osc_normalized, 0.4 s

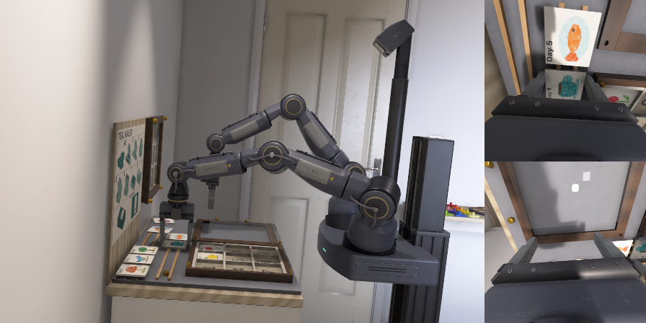R 565 -197 958, 0 0 -100, -1 100 0, 110. L 668 35 873, 0 0 -100, -100 -1 0, 76. Base. Camera 521 1636 1332, -3 -99 -11, -100 2 8

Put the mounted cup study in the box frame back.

[0.000, 0.000, 0.000, 0.000, 0.000, 0.000, -1.00, -0.002, -0.003, 0.208, 0.000, 0.000, 0.000, -0.30, 0.000, 0.000, 0.000]
